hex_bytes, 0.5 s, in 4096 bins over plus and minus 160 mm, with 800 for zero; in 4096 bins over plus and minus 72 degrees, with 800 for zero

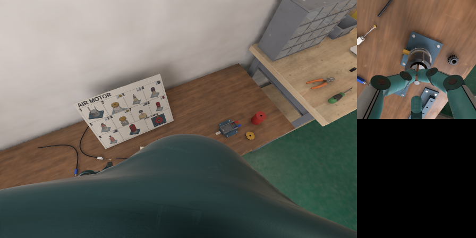R -333 715 36, -6 100 6, 27 7 -96, 25, tips 0 -8 153, 8 5 153, -39 23 153. Base. Camera 840, 0 90 44, 100 0 0

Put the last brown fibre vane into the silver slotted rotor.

80880C84E7FF8007F2EDA800800800800800800800800800800800800
